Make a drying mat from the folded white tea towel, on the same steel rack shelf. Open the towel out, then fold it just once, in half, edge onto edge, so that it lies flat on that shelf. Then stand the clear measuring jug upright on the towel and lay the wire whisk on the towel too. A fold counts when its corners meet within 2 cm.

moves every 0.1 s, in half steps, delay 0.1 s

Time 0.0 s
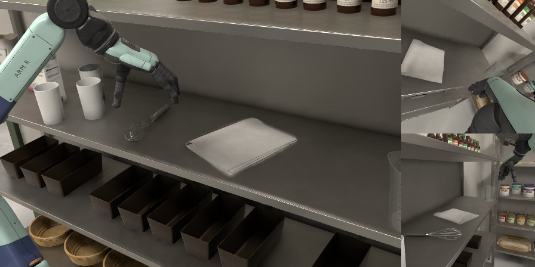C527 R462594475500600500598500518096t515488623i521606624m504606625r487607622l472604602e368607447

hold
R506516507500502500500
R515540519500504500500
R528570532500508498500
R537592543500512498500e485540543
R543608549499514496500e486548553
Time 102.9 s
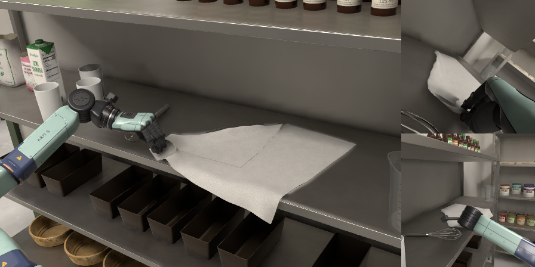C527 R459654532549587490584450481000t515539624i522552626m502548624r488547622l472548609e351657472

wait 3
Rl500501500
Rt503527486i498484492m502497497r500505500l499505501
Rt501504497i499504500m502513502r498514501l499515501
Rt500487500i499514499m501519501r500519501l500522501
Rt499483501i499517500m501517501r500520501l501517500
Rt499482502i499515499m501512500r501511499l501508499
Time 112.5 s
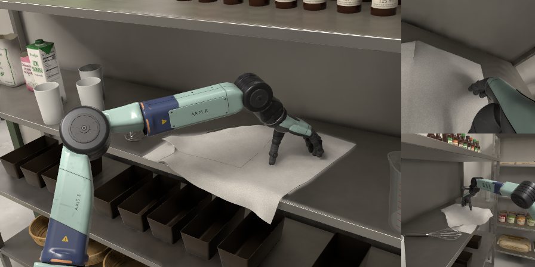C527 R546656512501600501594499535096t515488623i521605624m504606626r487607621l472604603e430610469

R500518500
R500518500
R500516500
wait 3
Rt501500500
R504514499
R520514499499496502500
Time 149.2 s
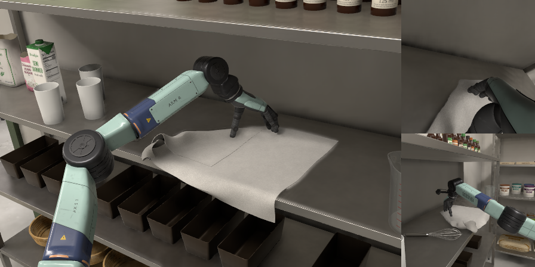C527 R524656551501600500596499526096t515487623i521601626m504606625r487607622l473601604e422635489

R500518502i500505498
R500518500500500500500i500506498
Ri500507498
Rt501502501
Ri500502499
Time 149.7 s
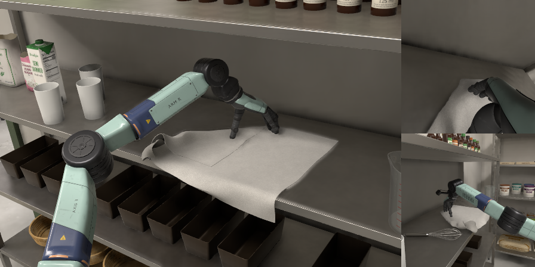C527 R524657551501600501597498526096t515486622i521605624m504606625r487607622l473601604e422635489

Rt501503501i500499500m500500501
hold
Rt500504501i500499501
R498516500500498500500
R489516496500490500500
R476514493500480500500t500505502
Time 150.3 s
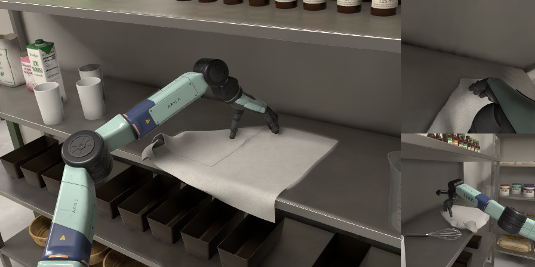C527 R524657550502600501596498527096t515486622i521606624m504607625r487607622l473601604e422635489

R462514486500468500500
R453514484500460500500
R446514480500454498500m500497501
R444512480500452498500
R443514479500450498500t499501500
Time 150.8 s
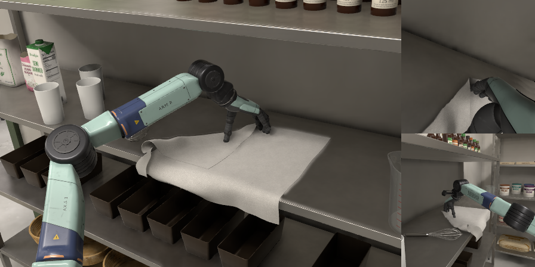C527 R517657548501600501588499547096t516490624i521606624m504608625r487607622l473601604e414629486

R443514479500450498500m501497500
R442512479500450498500t499500500
R441512477500452500500
R435512470500452500500t500499499
R428512464502452500500
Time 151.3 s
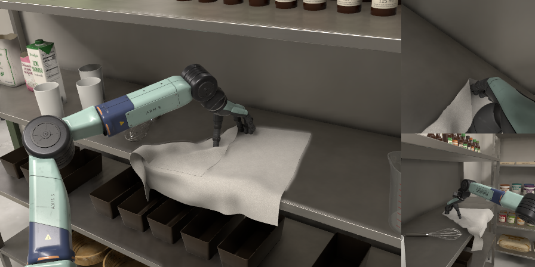C527 R506657544501600501568499573096t514489623i521606624m504606625r487607622l473601604e405618478

R419512455502450500500
R417510452500450500500
R418510450500452500500t502500500m501497501
R421512451500456500500t502501501
R430512457500460500500t503502501
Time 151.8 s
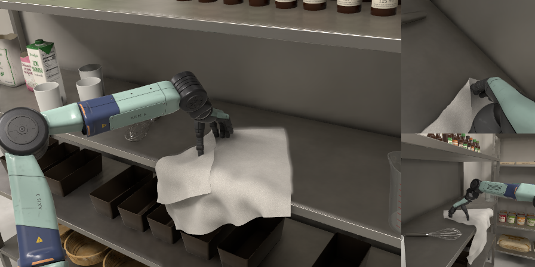C527 R491657535501600501542498591096t514489622i521606624m504607625r487607622l472601604e399606465

R442512464498468500500t503503501
R461512476499478502500t503504501m500498501
R478512487500488502500t503502500
R488510495t503501500
hold
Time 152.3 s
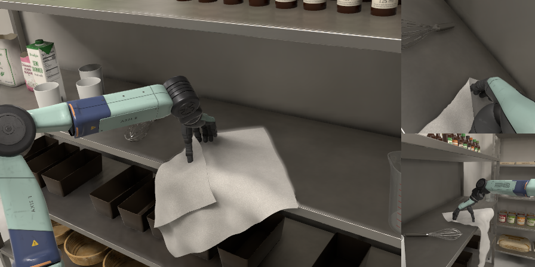C527 R483657530501600501526499597096t515492623i521606624m504607625r487607622l472602604e396599454

Rt503500500
hold
hold
Rm501497501
Rt503501501
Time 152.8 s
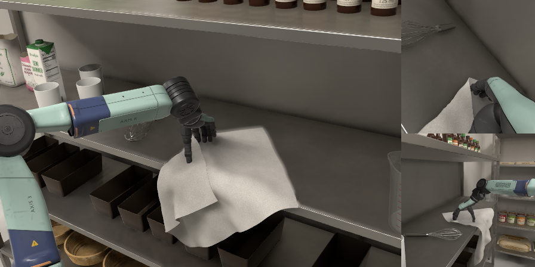C527 R482657530501600502525498597096t516491623i521606624m504607625r487607622l472602604e396599454

hold
hold
Rt502501500
Rm502497500
hold
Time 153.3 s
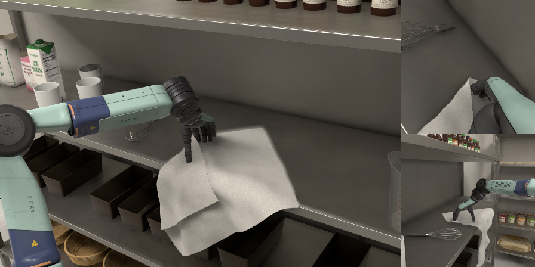C527 R482657530501600501525498597096t516491623i521606624m504606626r487607622l472602603e396599454

hold
hold
Rm500498501
hold
Rt501502501
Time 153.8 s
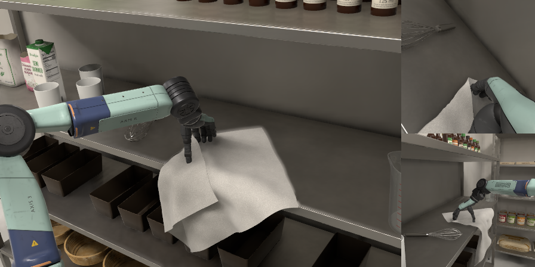C527 R482657530501600502525498597096t516491623i521606624m505606625r487607622l472602603e396599454

Rm500499501
hold
Rt501501500
Rm500499500
hold
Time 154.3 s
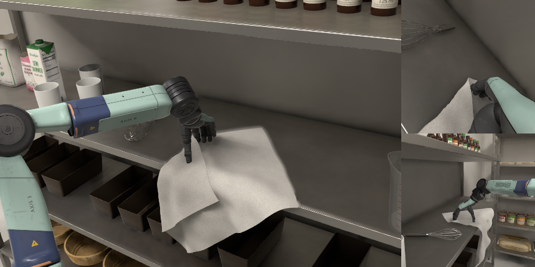C527 R482657530501600502525498597096t516491623i521606624m504606626r487607622l472603603e396599454

hold
Rt502502501
Rt502501500
Rm500500501
Rt502502501
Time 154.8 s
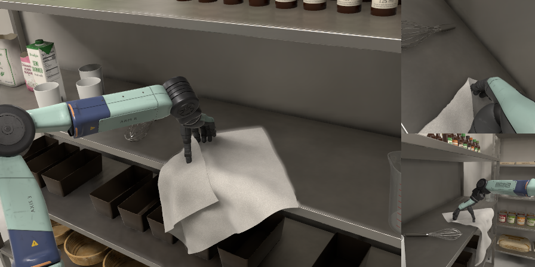C527 R482657530501600502525498597096t516491623i521606624m504606625r487607622l472603603e396599454

hold
hold
hold
Rt501501500
hold
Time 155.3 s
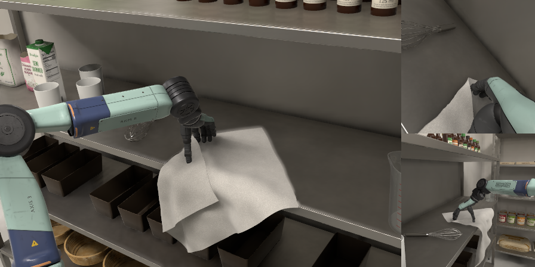C527 R482657530501600502525498597096t516491623i521606624m504606626r487607622l472603603e396599454

hold
hold
Rm499500500
hold
hold
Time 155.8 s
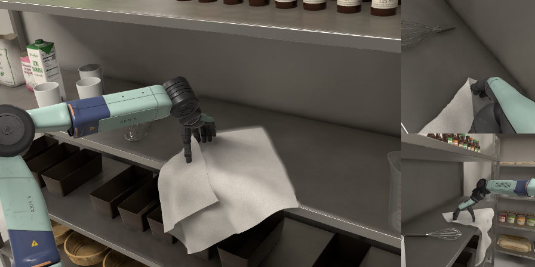C527 R482657530501600502525498597096t515491623i521606624m504606625r487607622l472603603e396599454

hold
hold
hold
Rm501500500
hold
hold
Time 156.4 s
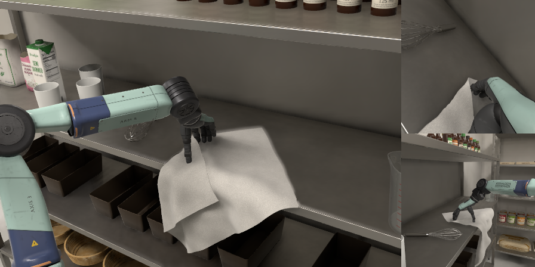C527 R482657530501600502525498597096t515491623i521606624m504606625r487607622l472603603e396599454

Rt502501501
hold
hold
Rt502501500
hold
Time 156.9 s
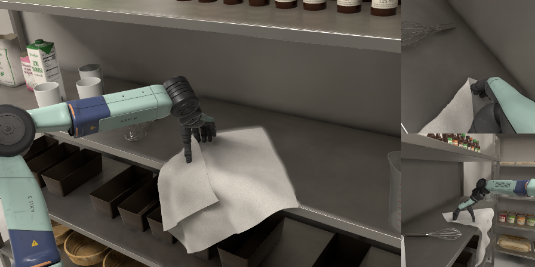C527 R482657530501600501525499597096t516491623i521606624m504606625r487607622l472603603e396599454

hold
hold
hold
hold
Rm500500501
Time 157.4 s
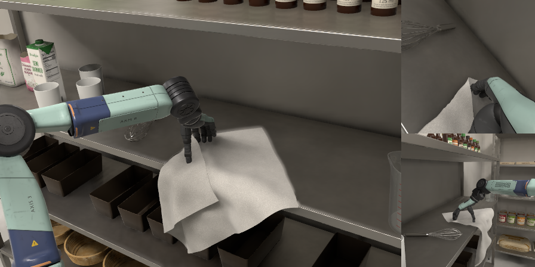C527 R482657530501600501525498597096t516491623i521606624m504607625r487607622l472603603e396599454

hold
hold
hold
hold
Rm499499500
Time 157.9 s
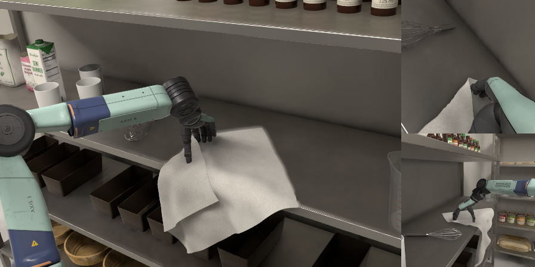C527 R482657530501600502525498597096t516491623i521606624m504607625r487607622l472603603e396599454

hold
Rt501502500
hold
Rt501502501m500499501
R500510500
hold
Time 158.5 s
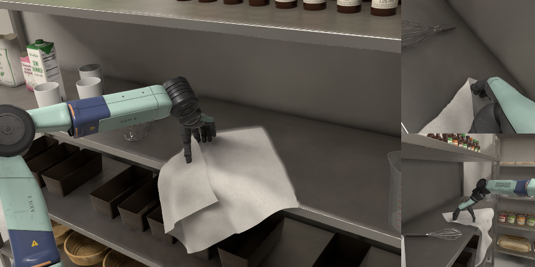C527 R482657530501600502525498597096t515491623i521606624m504607625r487607622l472603603e396599454

hold
Rt501501500
Rm500499500
hold
hold
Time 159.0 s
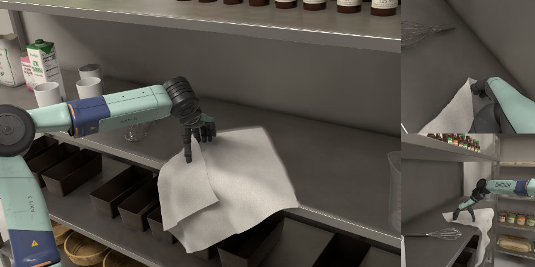C527 R482657530501600502525498597096t516491623i521606624m504607625r487607622l472603603e396599454

hold
Rt501502501
Rm500498501
hold
Rt501501500
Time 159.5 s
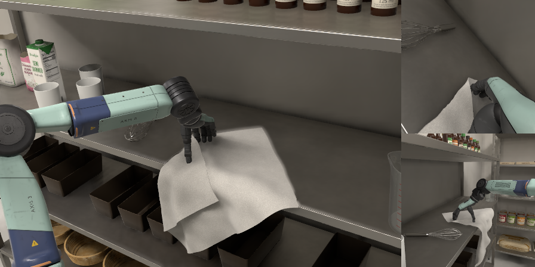C527 R482657530501600501525498597096t516491623i521606624m504606625r487607622l472603603e396599454

hold
hold
Rt500502500
Rt500501500
hold
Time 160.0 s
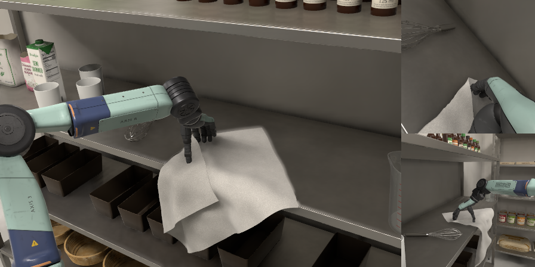C527 R482657530501600502525498597096t516491622i521606624m504607625r487607622l472603603e396599454

hold
hold
hold
hold
hold
hold
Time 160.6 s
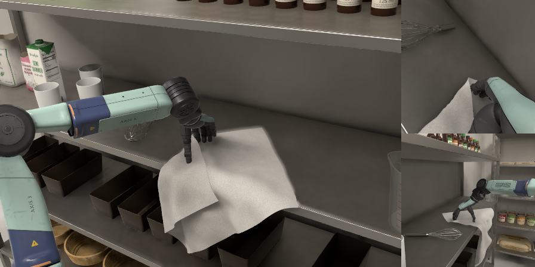C527 R482657530501600502525498597096t516491622i521606624m504606625r487607622l472603603e396599454

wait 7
R513510503498506500500
R540510511498514500500
R569510521498524500500
R593510527499532502500
R604512531499538502500t498502500
R610510531499540502500t498502500m499499500
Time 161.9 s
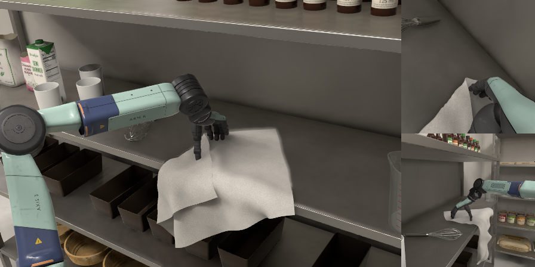C527 R492657533501600501537498593096t517490622i521606624m505606625r487607622l472603603e399602460

R613510533498542500500
R613510533498542500500t498501500m498499501
R608512530498542500500
R600512523499544502500m499500501
R592512517499546502500
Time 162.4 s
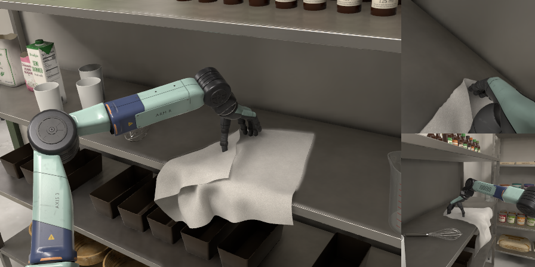C527 R513657539501600501561498579096t515491622i521606624m504606625r487607622l472603603e411613474

R588512514499548502500
R583512511499548502500
R583512511499548502500
R581512512499548502500
R583512511498548500500
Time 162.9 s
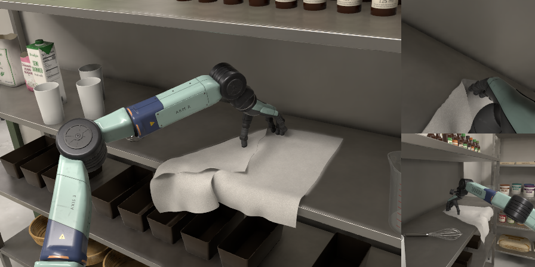C527 R529657542501600501582498557096t515491622i521606624m504606625r487607622l472603603e422624482

R580512510499546502500
R578512510499546502500
R570512508499542502500m500500501
R560512508500536502500
R544514504500526502500
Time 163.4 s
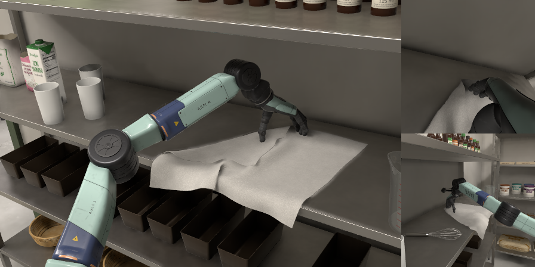C527 R544657544502600500595498530096t514491622i521606624m504606625r487607622l472603603e438634486

Rt501501501
hold
hold
R504514501499502502500t502503501
hold
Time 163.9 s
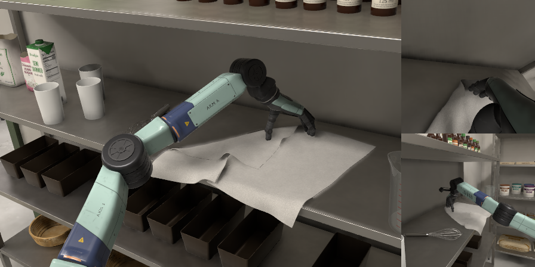C527 R548657544502600501598498522096t514489622i521606624m504606625r487607622l472603603e446637485

hold
R502514500
hold
Rt502502500
hold
Rt502503501
Rt502502500
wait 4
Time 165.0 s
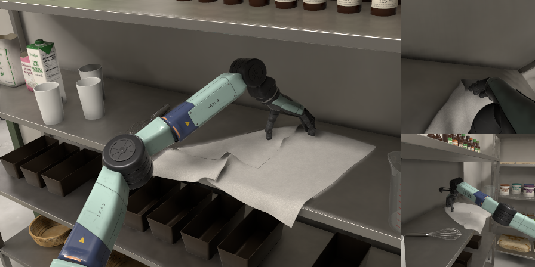C527 R548657544502600500598498522096t516491622i521606624m504607625r487607622l472603603e446637485

hold
hold
hold
hold
Rt501501501m499499500
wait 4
Rt501501500
hold
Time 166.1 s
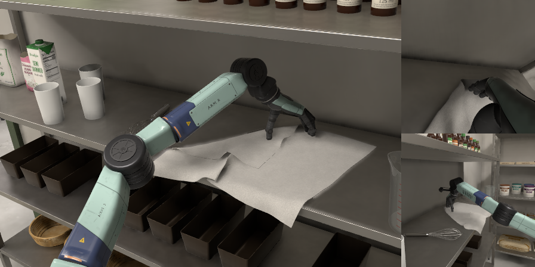C527 R548657544501600500598499522096t516491622i521606624m504607625r487607622l472603603e447637484

Rm500498501
hold
hold
hold
Rm500497501
hold
hold
hold
Rm500497502
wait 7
Rm499497500
hold
hold
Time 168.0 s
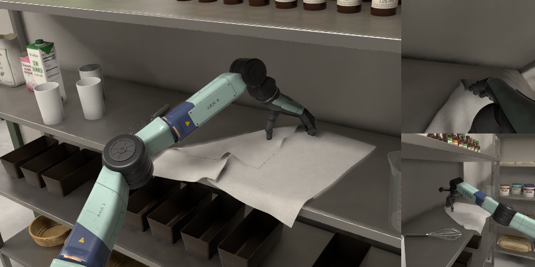C527 R549657544502600500598498522096t516491622i521606624m504606626r487607622l472603603e446637485

hold
Rm500497501
hold
hold
hold
hold
Rm500496501
hold
hold
hold
Rm500496502
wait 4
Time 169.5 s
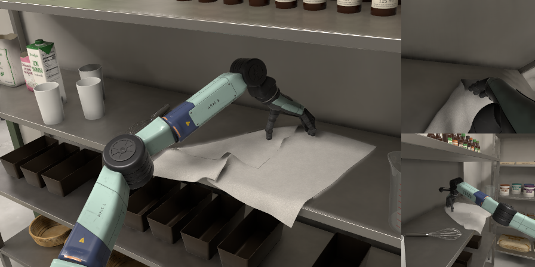C527 R549657544502600500598498522096t516491622i521606624m504607626r487607622l472603603e446637485

hold
hold
hold
hold
hold
Rm500495500
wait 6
Rm499496502
hold
hold
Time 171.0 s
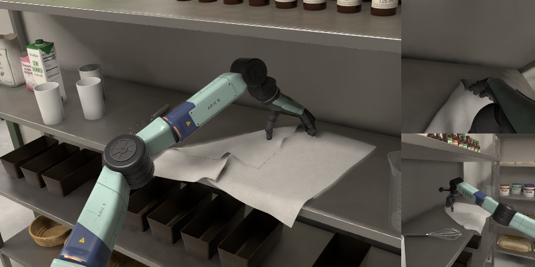C527 R549657544502600500598498522096t516491622i521606624m504606625r487607622l472603603e447637485

Rm500497501
Rm500497501
hold
hold
hold
hold
hold
hold
hold
hold
Rt500501500
Rm500498501
hold
hold
hold
hold
hold
hold
hold
Rm501498501
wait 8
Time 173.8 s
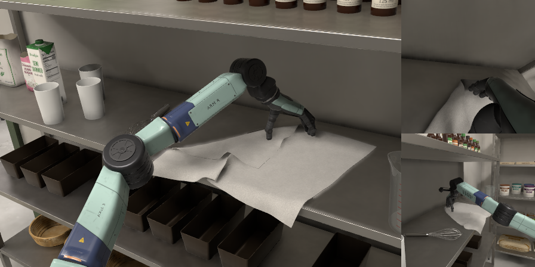C527 R549657544502600500598498521096t516491622i521606624m504606625r487607622l472603603e446637485

hold
hold
Rm500499500
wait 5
Rm500499501
hold
hold
hold
hold
Rm500499501
hold
hold
hold
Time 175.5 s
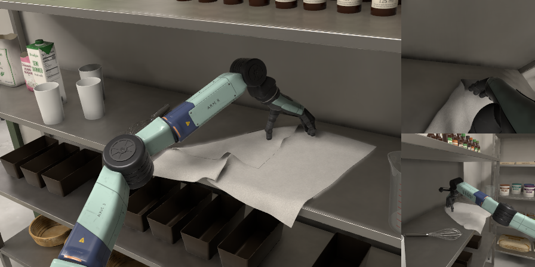C527 R548657544502600500598498521096t516491622i521606624m504606625r487607622l472603603e446637485

hold
Rm500499501
hold
hold
hold
hold
Rm500499501
hold
hold
hold
Rm500500501
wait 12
Rm501499500
hold
hold
hold
hold
Rm500498501
hold
hold
hold
hold
hold
hold
R500512498500496502500
R497512495501488504500
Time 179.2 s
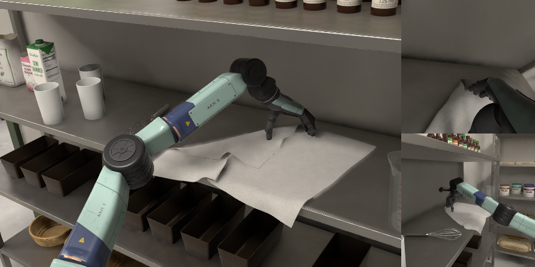C527 R548657544502600500598498521096t516491622i521606624m504606625r487607622l472603603e446637485

R494512491501478504500
R491512490499472504500
R489512490499470502500
R489512490499470502500
R490512492501476504500t498501500
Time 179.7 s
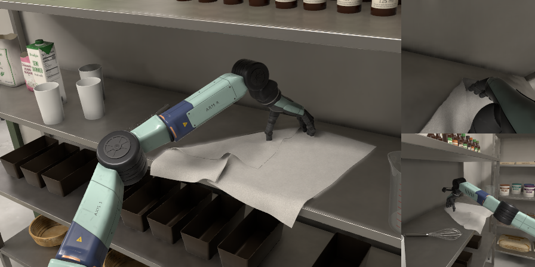C527 R547657542501600500594499535096t517491622i521606624m503609625r487607622l472603603e443634484

R493512496501484504500m501495501
Rm501494502
hold
Rm502494502
R498512500499498502500m502493502
hold
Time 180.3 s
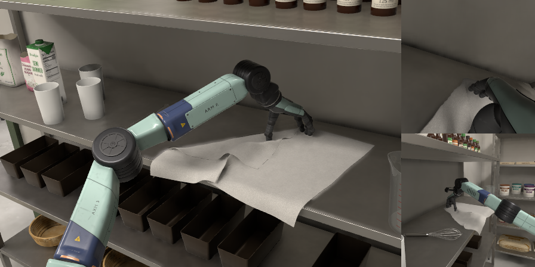C527 R547657542501600501590498543096t516492622i521606624m503608625r487607622l472603603e441632484

hold
Rm502493501
hold
Rt498500500m501493501
hold
hold
hold
hold
hold
hold
Rm500495502
hold
hold
Rm500495501
hold
hold
hold
hold
Rm500496501
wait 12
Rt500500501m499496501
hold
Rm499496502
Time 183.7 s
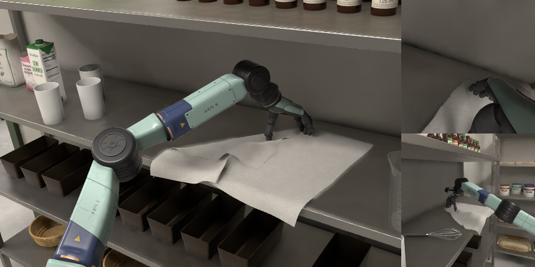C527 R546657542502600501590498544096t515492623i521606624m504606625r487607622l472603603e441632484

hold
hold
Rm500497501
Rt500500499
hold
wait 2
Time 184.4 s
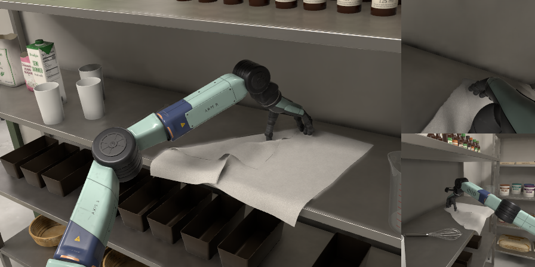C527 R546657542501600501590498544096t515492622i521606624m504606626r487607622l472603603e441632483

hold
hold
hold
hold
Rm500497500
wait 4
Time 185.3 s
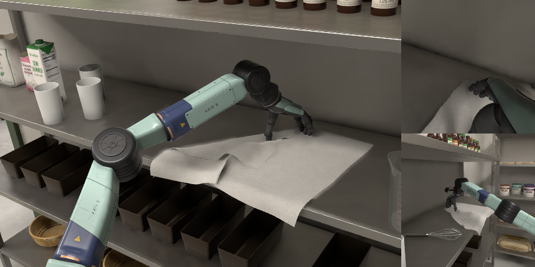C527 R546657542501600501590499544096t515492622i521606624m504606625r487607622l472603603e441632484

hold
hold
Rt501500501m500497502
hold
hold
hold
hold
hold
Rm500497501
hold
hold
hold
hold
Rm500498501
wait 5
Rm500498500
hold
hold
hold
hold
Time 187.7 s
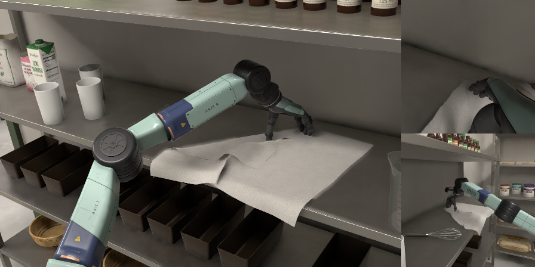C527 R546657542501600501590499544096t516492623i521606624m504606625r487607622l472603603e441632483

hold
Rm500498501
hold
hold
hold
Rm499498502
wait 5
Rm500499500
hold
hold
hold
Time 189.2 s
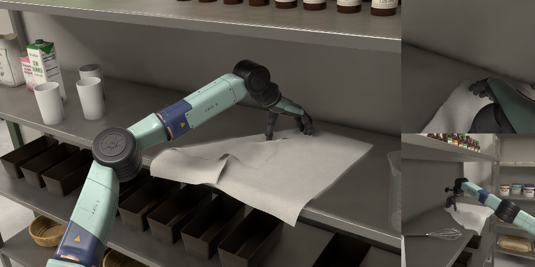C527 R546657542501600501590499544096t516492623i521606624m504606625r487607622l472603603e441632483

hold
hold
hold
Rt501500500
hold
hold
hold
Rm500499501
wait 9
Rm499500501
Rt502500500
hold
hold
Rm500499500
hold
Rt501500500
hold
hold
Rm500498501
Rt501502502i500498501m500497501r500499500l500499501
R500494500t499512502i500484501m500487500r500488500l500490505
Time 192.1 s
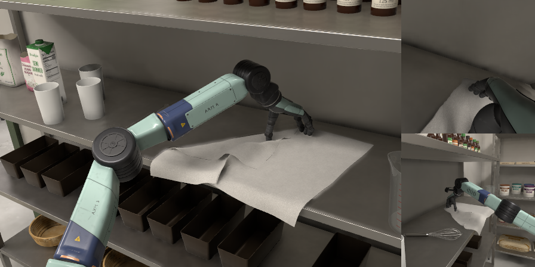C527 R546657542501600501590499544096t516492623i521606624m504607625r487607622l472603603e441632483

R500466500t499510501
R492448494500510500500t499507501m500488500r500489500l500491504
R481438482500524500500t499504500m500494501
R472450470500538498500t500501500i500499500m500499500r500492500l500495501
R465468463500546498500t500517500i500492500m500497500r500493500
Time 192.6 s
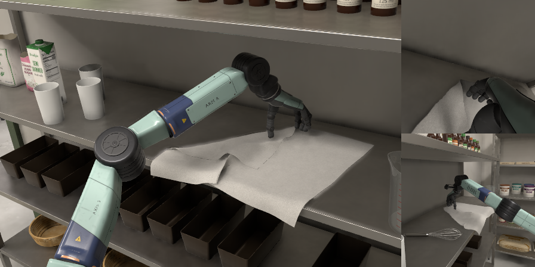C527 R545651541500600500592500540075t515501625i521590625m504593625r488594622l472592608e442630482

R462482462500548498500t500500499i500498500m500499500r500497500l501500500
R462488460498550499500t500511500i500495500m500495500r500501500l500503500
R462490460498550499500t500494500i500504500m500498500
R462492460498550499500t500496500m500499500
R462492460498550499500i500504500
